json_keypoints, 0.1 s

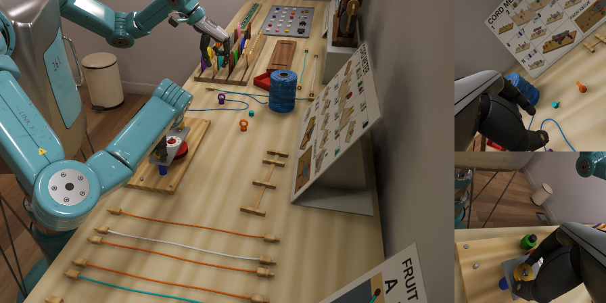R 344 -125 83, -2 0 -100, -20 98 0, 14, tips 15 26 125, 15 66 126, 7 44 65. L 536 180 175, 0 0 -100, -95 30 0, 17, tips 15 -25 124, 15 -69 126, 7 -44 74. Base. Camera 376 -909 643, 14 79 -59, 98 -18 -1
{"right": {"points": [346.3, -125.2, 202.6, 347.6, -142.2, 82.6, 340.7, -108.6, 82.6], "thumb": [14.9, 26.0, 124.9], "index": [15.2, 66.4, 125.8], "middle": [6.9, 44.3, 64.8]}, "left": {"points": [536.5, 180.8, 294.5, 518.9, 185.8, 174.5, 554.0, 174.8, 174.5], "thumb": [15.2, -24.5, 124.3], "index": [15.2, -68.9, 125.8], "middle": [6.5, -43.8, 73.9]}, "base": [0.0, 0.0, 0.000]}

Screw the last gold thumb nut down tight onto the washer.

{"right": {"points": [346.1, -125.9, 202.3, 343.3, -135.5, 82.3, 344.7, -115.6, 82.3], "thumb": [15.1, 33.5, 123.5], "index": [16.2, 59.4, 123.9], "middle": [6.9, 44.3, 64.7]}, "left": {"points": [536.3, 180.8, 294.6, 518.9, 185.7, 174.6, 553.6, 174.9, 174.6], "thumb": [15.5, -25.1, 124.3], "index": [15.1, -68.7, 125.7], "middle": [6.5, -43.9, 74.1]}, "base": [0.1, 0.0, 0.000]}
